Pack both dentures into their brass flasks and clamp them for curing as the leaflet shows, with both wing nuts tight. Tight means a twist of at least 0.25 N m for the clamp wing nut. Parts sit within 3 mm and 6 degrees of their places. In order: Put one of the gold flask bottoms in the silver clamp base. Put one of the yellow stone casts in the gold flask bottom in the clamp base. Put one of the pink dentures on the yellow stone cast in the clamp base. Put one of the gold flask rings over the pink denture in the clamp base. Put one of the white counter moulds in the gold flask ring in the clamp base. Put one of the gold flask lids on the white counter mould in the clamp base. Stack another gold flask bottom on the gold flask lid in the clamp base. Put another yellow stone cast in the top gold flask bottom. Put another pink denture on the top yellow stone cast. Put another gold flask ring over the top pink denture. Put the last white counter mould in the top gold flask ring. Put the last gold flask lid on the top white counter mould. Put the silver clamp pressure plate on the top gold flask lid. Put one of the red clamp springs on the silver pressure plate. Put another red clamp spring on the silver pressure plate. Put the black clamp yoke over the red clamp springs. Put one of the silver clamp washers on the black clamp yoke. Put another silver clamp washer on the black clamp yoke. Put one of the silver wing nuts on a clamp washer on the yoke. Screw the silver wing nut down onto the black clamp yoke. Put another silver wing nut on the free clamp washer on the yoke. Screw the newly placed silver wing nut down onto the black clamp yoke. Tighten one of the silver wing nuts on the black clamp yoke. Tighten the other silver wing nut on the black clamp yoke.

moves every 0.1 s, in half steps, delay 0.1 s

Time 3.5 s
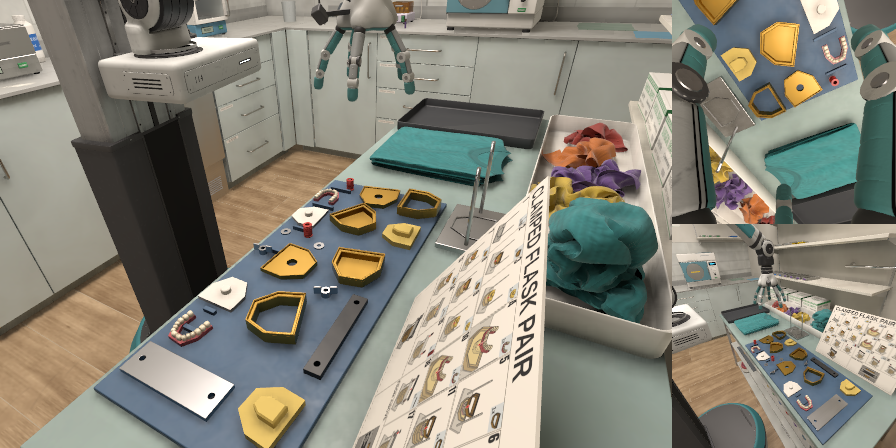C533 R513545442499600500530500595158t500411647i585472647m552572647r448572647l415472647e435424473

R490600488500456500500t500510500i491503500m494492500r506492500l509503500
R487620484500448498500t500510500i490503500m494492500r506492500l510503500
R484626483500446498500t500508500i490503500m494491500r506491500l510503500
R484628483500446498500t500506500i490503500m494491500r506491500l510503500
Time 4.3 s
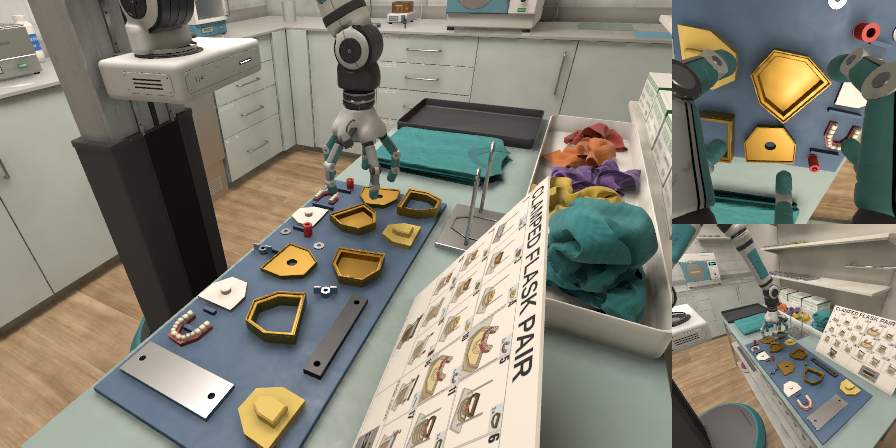C533 R509593436500600500460499592117t500430647i562480647m538552647r462552647l438480647e460442459

R493540495500482498500t500508500i497501500m498497500r502497500l503501500
R496516499t500501500i494502500m495494500r505494500l506502500
Rt500511499i477507497m486481497r514481497l523507497
Rt500499500i499500500m499500500r500499500l501500500
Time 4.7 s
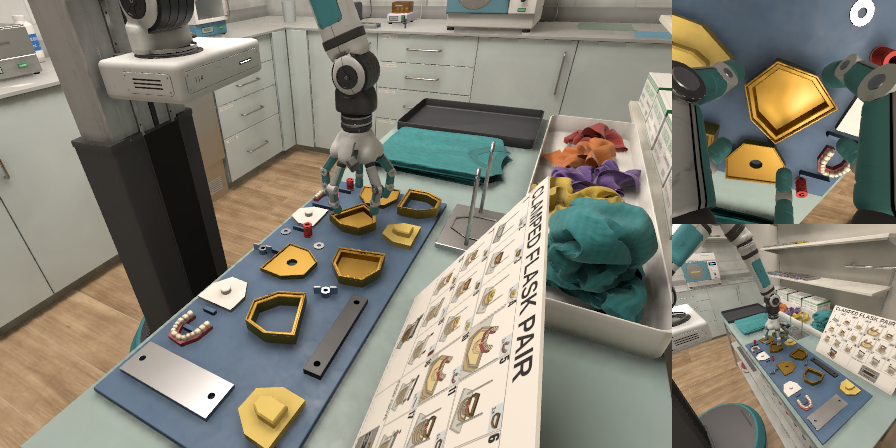C533 R508601435500600500450500587105t500437647i556482647m535548647r465548647l444482647e465448455

Rt500502500i505498500m503504500r497504500l495498500
hold
hold
R498498498
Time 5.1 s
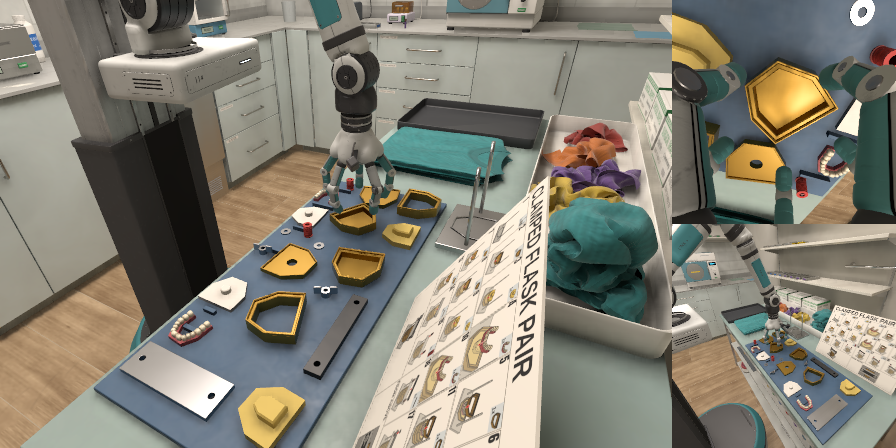C533 R508601435500600500450500587103t500439647i556482647m535548647r465548647l444482647e465448455

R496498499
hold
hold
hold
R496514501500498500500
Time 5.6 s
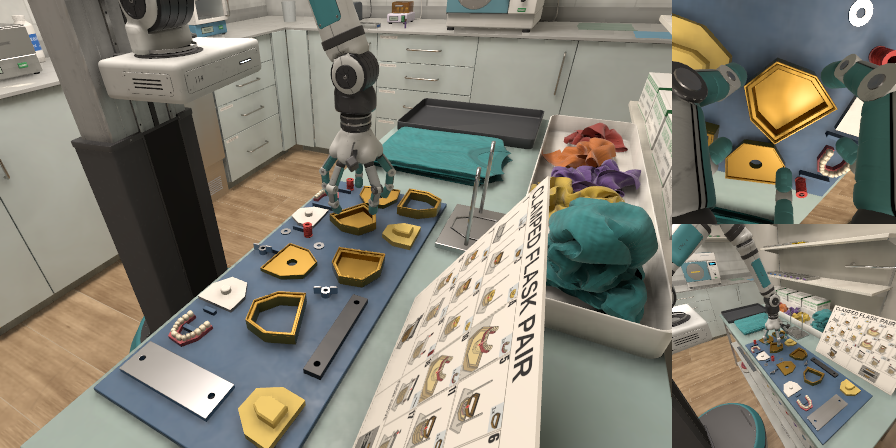C533 R508601435500600500450500587105t500440647i557481647m535549647r464549647l443481647e465448455

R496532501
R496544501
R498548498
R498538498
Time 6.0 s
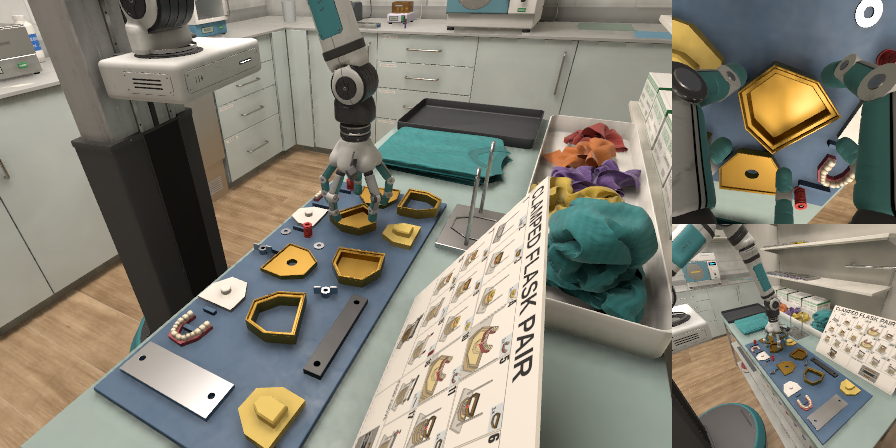C533 R508607435500600500449500586105t500440647i557481647m535549647r464549647l443481647e468452454

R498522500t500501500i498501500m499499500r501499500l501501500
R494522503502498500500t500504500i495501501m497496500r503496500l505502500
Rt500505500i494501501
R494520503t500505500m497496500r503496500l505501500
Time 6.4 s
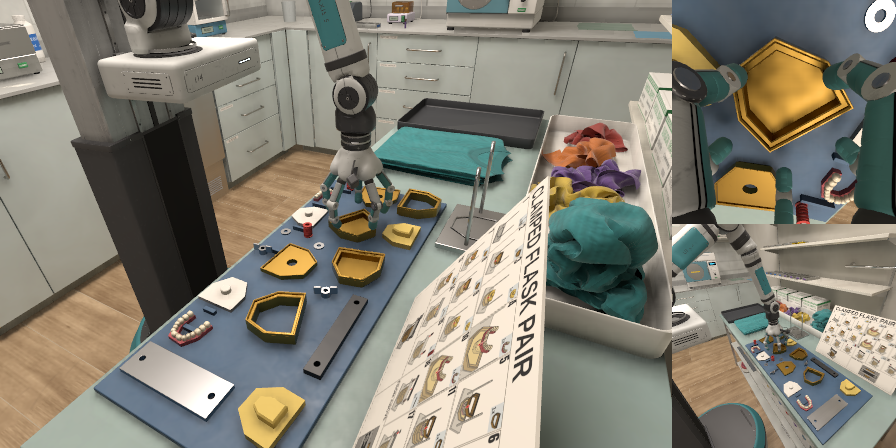C533 R508610435500600497449502586103t500440647i558483645m535548647r465548647l444482647e471455454

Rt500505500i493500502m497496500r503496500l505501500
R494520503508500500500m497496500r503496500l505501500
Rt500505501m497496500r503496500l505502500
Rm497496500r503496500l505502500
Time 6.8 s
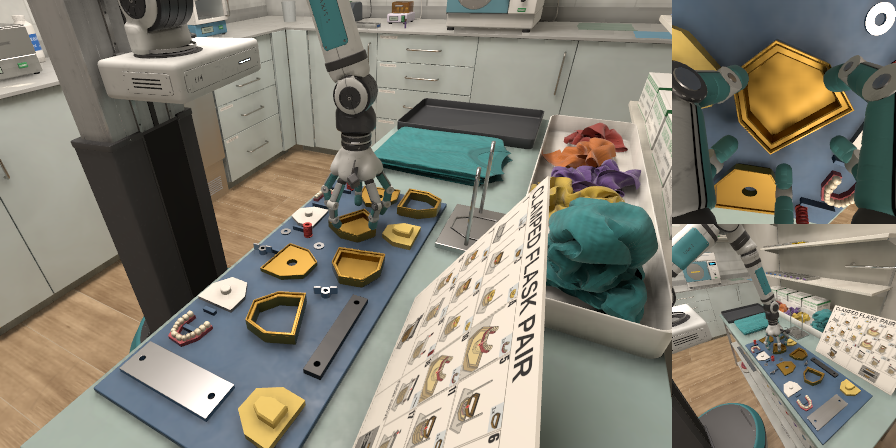C533 R508610434500600496449503586094t500442646i558484645m531543647r469543647l450483647e471455454

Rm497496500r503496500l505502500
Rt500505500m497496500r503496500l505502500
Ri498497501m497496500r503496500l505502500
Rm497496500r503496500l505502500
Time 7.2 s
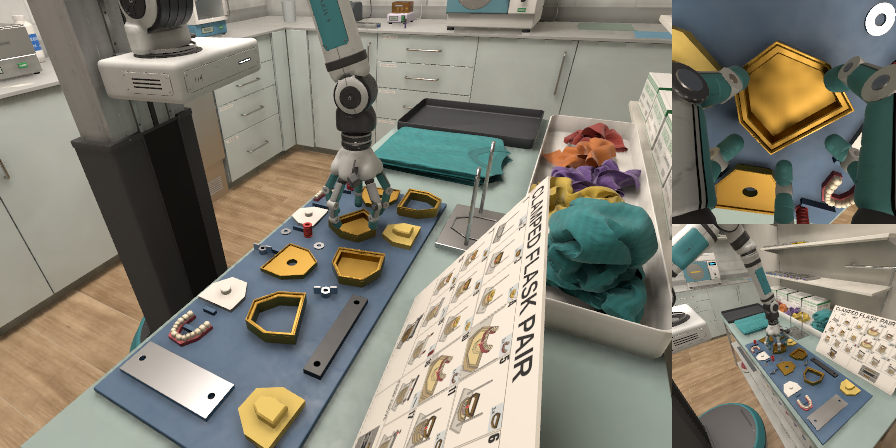C533 R508610434500600496449504586086t500442647i558485645m528539647r472539647l455485647e471455454

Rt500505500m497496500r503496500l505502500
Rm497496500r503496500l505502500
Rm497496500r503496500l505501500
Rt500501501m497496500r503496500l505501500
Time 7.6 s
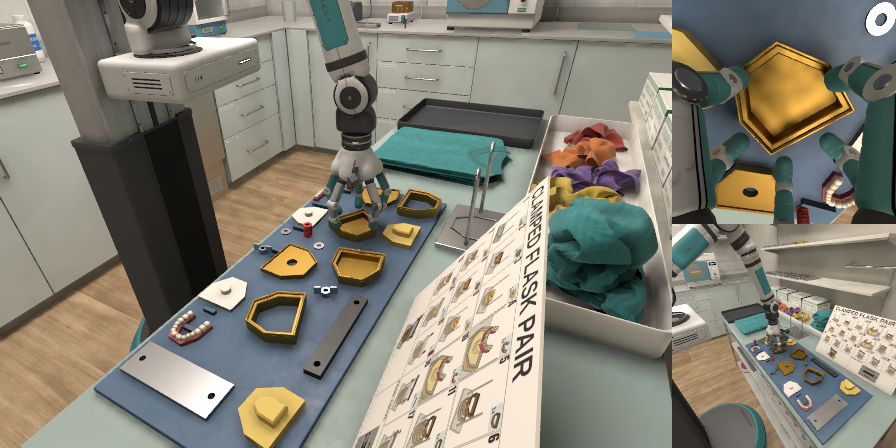C533 R508610434500600496449504586079t500442646i558484645m525534647r475534647l461488647e471455454

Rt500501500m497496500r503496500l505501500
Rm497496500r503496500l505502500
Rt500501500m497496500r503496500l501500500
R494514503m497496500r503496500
